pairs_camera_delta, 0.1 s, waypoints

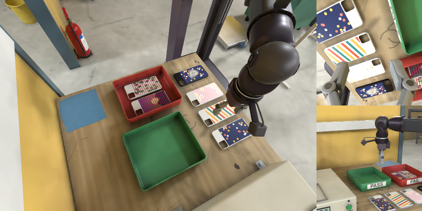R 198 18 452, -3 48 88, -100 6 -7, 52. Camera 592, 4 -48 -88

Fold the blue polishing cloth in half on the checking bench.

position x=-73 y=-8 z=+1 rotation rx=-0.2 ry=+4.8 rz=+9.5
